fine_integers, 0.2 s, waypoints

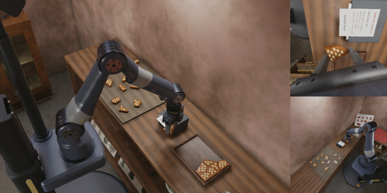R 494 -127 126, 0 0 -100, 91 41 0, 62. Base. Camera -22 -787 1130, 35 63 -69, 87 -49 0
49392,-12744,12630,-17095,-26320,-2,6192,0,0,0

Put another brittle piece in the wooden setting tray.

50245,-17523,12597,-18243,-25575,30,5720,-3,23,0
